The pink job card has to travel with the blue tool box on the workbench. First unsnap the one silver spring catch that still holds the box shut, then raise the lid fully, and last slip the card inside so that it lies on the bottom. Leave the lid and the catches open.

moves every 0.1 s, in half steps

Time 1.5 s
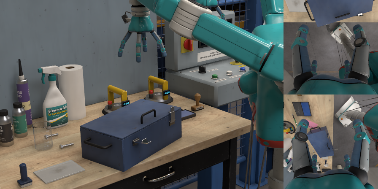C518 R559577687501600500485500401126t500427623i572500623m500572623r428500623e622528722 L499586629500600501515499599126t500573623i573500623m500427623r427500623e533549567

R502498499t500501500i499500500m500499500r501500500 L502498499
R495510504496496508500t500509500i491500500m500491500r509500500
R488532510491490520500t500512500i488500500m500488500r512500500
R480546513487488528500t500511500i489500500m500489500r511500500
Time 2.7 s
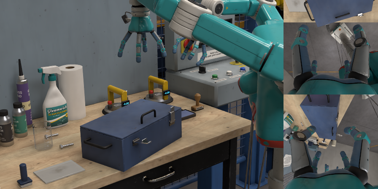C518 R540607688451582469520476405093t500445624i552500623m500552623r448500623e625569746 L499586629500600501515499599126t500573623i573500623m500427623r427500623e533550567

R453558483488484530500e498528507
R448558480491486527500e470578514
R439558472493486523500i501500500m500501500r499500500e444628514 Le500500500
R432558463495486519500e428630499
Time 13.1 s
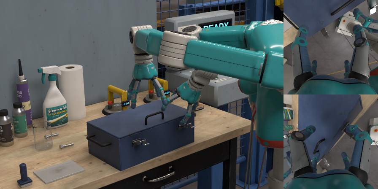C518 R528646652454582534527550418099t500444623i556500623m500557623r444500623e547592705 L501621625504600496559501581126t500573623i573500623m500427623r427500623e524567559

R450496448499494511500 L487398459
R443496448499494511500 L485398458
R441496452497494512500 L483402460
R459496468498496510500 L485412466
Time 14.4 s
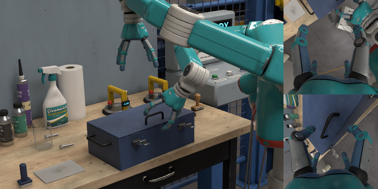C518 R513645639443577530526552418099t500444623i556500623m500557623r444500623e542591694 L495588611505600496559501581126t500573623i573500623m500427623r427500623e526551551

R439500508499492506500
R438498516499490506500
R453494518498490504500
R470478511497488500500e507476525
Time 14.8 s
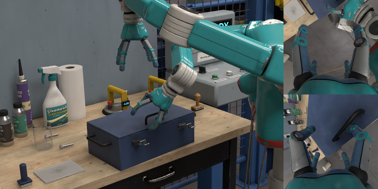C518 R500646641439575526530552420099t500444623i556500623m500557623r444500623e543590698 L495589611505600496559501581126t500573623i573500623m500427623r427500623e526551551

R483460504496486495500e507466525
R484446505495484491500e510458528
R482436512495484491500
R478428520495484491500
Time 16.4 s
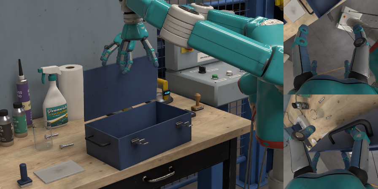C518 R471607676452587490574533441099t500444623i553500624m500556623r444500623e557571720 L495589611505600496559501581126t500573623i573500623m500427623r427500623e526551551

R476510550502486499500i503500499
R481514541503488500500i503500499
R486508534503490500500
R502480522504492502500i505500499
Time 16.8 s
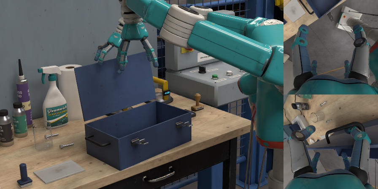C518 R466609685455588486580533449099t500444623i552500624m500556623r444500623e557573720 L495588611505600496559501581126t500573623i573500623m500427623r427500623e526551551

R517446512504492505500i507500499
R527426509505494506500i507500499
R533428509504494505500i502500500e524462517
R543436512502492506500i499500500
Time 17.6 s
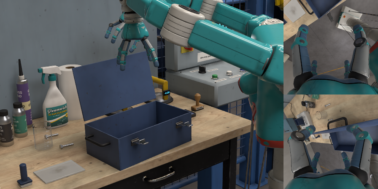C518 R477590690451586485582540458099t500444623i557500623m500556623r444500623e567564728 L495588611504600496559501581126t500573623i573500623m500427623r427500623e526551551

hold
hold
hold
R538520503500496500500t500508500i490500500m500492500r509500500
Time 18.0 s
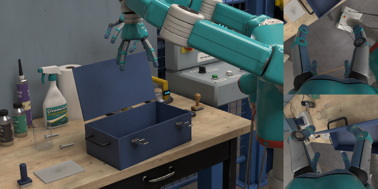C518 R477590690451586485582539458099t500444623i557500623m500556623r444500623e567564728 L495588611505600496559501581126t500573623i573500623m500427623r427500623e526551551

R569544506501492502500t500512500i487500500m500488500r513500500
R581556512500490503500i487500500m500488500r513500500
R580560513500490503500t500506500i487500500m500488500r513500500
R573562511500490503500t500503500i488500500m500488500r512500500
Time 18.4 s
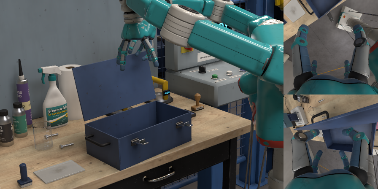C518 R493602692451585482584541464075t500456623i543500623m500544623r457500623e581568738 L495588611505600496559501581126t500573623i573500623m500427623r427500623e526551551

R571564512501490502500t500503500i488500500m500488500r512500500
R572564514501492502500t500508500i488500500m500488500r512500500
R572566514500492503500t500512500i495500500m500494500r505500500
R568568515500492503500t500512500i496500500m500494500r505500500
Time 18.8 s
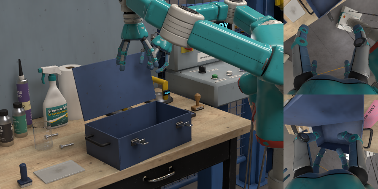C518 R509617695450584479585543469054t500463623i530500623m500531623r470500623e597570744 L495589611505600496559501581126t500573623i573500623m500427623r427500623e526551551

R567570516498492501500t500502499i496500499m500495498r504500499
R565570517498492501500t500510497i481500494m500480493r519500494
R565570517498492501500t500502500i498500500m500497500r502500500
R568570517500490500500t500513497i486500495m500486495r514500495
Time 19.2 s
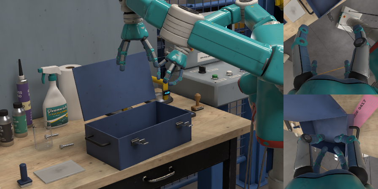C518 R523633699451583475586543474033t500473621i520500620m500519620r481500620e610570747 L495589611505600496559501581126t500573623i573500623m500427623r427500623e526551551

R568568517500490500500t500499502i507500503m500508503r492500503
R565568517498492501500t500499501
R562568517498492501500t500496502
R546554512498492501500
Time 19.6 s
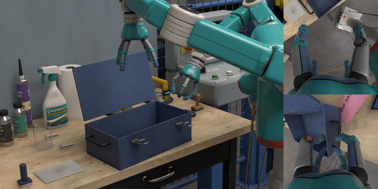C518 R537649702452583471587544479038t500473623i525500623m500525623r475500623e619569747 L495588611505600496559501581126t500573623i573500623m500427623r427500623e526551551

R527536504
R514522502497498500500
R508512501
hold
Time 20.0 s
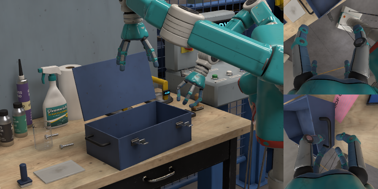C518 R541656703452582468588544481040t500473623i526500623m500527623r473500623e620570747 L495589611505600496559501581126t500573623i573500623m500427623r427500623e526551551

hold
hold
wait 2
R499498498
hold
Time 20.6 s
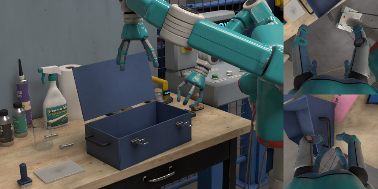C518 R541656703452582468588544481040t500473623i526500623m500527623r473500623e619570747 L495588611505600496559501581126t500573623i573500623m500427623r427500623e526551551

R500496500
hold
hold
R488516489497498500500
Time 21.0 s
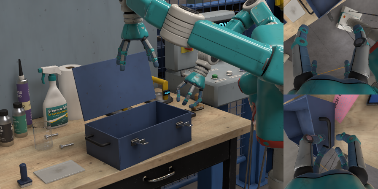C518 R540656703452582468588544481040t500473623i526500623m500527623r473500623e619570747 L495588611505600496559501581126t500573623i573500623m500427623r427500623e526551551

R473538478496496498500e457542507
R470546475496496498500
R475538482496498498500
R488522489
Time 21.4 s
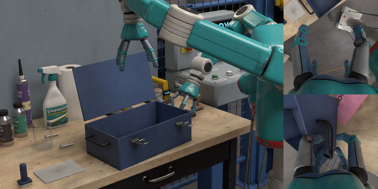C518 R534666698454581464589542481040t500473623i526500623m500527623r473500623e610580748 L495589611505600496559501581126t500573623i573500623m500427623r427500623e526551551

hold
hold
hold
Rt500504500i496500500m500496500r504500500
Rt500505500i495500500r505500500
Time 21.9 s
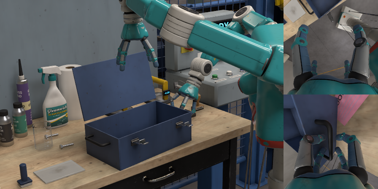C518 R534666698454581464589542481037t500475623i525500623m500525623r474500623e610581748 L495588611505600496559501581126t500573623i573500623m500427623r427500623e526551551

Rt500505500i495500500m500495500r505500500
Rt500505500i495500500m500495500r505500500
Rt500505500i495500500m500495500r505500500
Rt500505500i495500500m500495500r505500500
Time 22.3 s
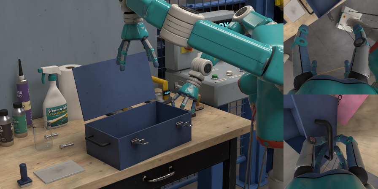C518 R534666698454581464589542481025t500481623i519500623m500520623r480500623e610581748 L495588611505600496559501581126t500573623i573500623m500427623r427500623e526551551

Rt500505500i495500500m500495500r506500500
Rt500505500i495500500m500495500r506500500
Rt500505500i494500500m500495500r506500500
Rt500505500i494500500m500495500r506500500
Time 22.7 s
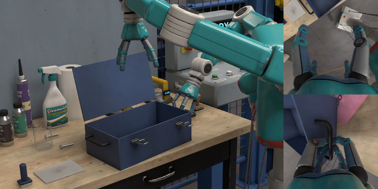C518 R534666698454581464589542481014t500487623i514500624m500514623r486500624e610581748 L495588611505600496559501581126t500573623i573500623m500427623r427500623e526551551

Rt500505500i494500500m500495500r506500500
Rt500505500i494500500m500495500r506500500
Rt500505500i494500500m500495500r506500500
Rt500500499i494500500m500494500r507500500
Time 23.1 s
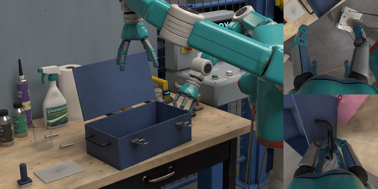C518 R534666698454581464589542481004t500492624i508500624m500509624r492500624e610581748 L495588611505600496559501581126t500573623i573500623m500427623r427500623e526551551

Rt500500499i494500499m500494499r506500499
Rt500502499i496500498m500496499r504500498
Rt500510495i486500491m500488492r514500491
Rt500519489i474500480m500475481r526500480
Rt500527480i465500466m500466468r536500466
Rt500527478i464500464m500465466r536500463
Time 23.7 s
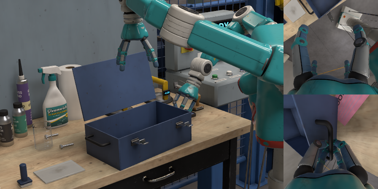C518 R534666698454581464589542481000t500494623i505500623m500506622r495500623e610581748 L495589611505600496559501581126t500573623i573500623m500427623r427500623e526551551

R503492500t500526479r536500464
R502486499
R500480500
R499476498
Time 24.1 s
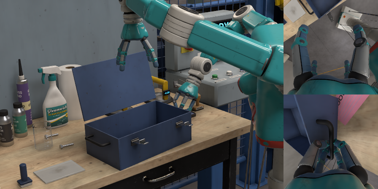C518 R534664698455582464589541481000t500494622i505500623m500506622r496500623e610580748 L495589611505600496559501581126t500573623i573500623m500427623r427500623e526551551

R500478497
R500484497
hold
hold
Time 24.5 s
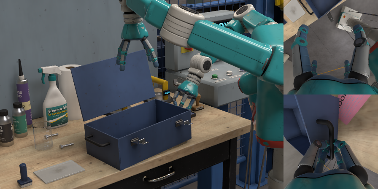C518 R534663698455582464589541481000t500494622i505500623m500506622r496500623e610579748 L495588611505600496559501581126t500573623i573500623m500427623r427500623e526551551

R495490494
R484490487
R475490479
R469492474
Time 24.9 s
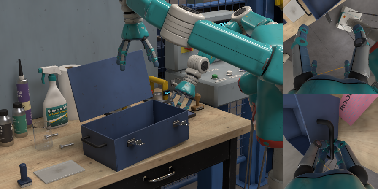C518 R530663695455582464589541481000t500494622i505500623m500506622r496500623e607581748 L495588611505600496559501581126t500573623i573500623m500427623r427500623e526551551

R469494474
R470496475
R481502482
R491506489
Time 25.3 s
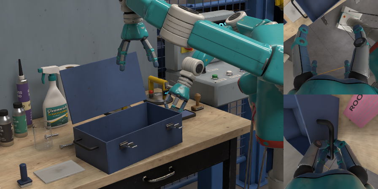C518 R524664691454582464589542481000t500494622i505500623m500506622r496500623e602586747 L495589611505600496559501581126t500573623i573500623m500427623r427500623e526551551

R500508497
R503508500
hold
hold
R502498499500500500500
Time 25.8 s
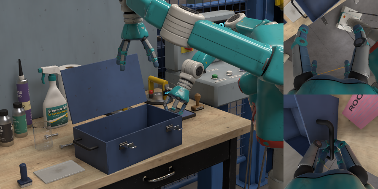C518 R524666690454581464589542482000t500494622i505500623m500506622r496500623e601588747 L495588611505600496559501581126t500573623i573500623m500427623r427500623e526551551

hold
R502500499t500520485i471500475m500472477r529500475
Rt500507496i489500493m500489494r511500493
Rt500499500i501500500m500501500r499500500
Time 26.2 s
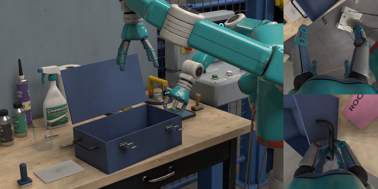C518 R524666690454581464589542482000t500494622i505500623m500506622r495500623e601588747 L495588611505600496559501581126t500573623i573500623m500427623r427500623e526551551

Rt500498500i502500500m500502500r498500500
Rt500492500i509500500m500508500r490500500
Rt500484500i517500499m500515500r483500499
R503496500t500484500i518500499m500517500r482500499
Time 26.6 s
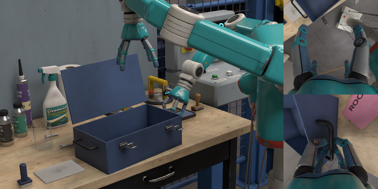C518 R524667690454581464589542482015t500485623i513500623m500514623r487500623e601588747 L495589611505600496559501581126t500573623i573500623m500427623r427500623e526551551

Rt500488500i514500500r486500500
hold
hold
hold
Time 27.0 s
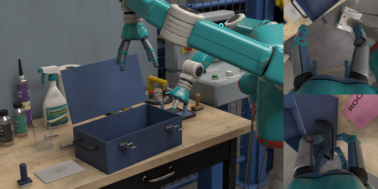C518 R524667690454581464589542482040t500473623i526500623m500527623r474500623e601588747 L495588611505600496559501581126t500573623i573500623m500427623r427500623e526551551

hold
R515474509r498500500
R526450520
R523440532504500502500r499500500
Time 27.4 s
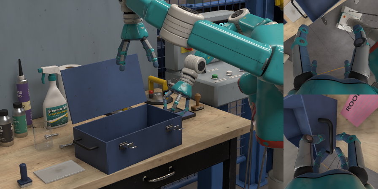C518 R528660694454581465589542482040t500473623i526500623m500527623r473500623e605583747 L495589611505600496559501581126t500573623i573500623m500427623r427500623e526551551

R508446545510500500500
R478472562519500498500
R449498574526500500500
R436512580530500499500e457514494
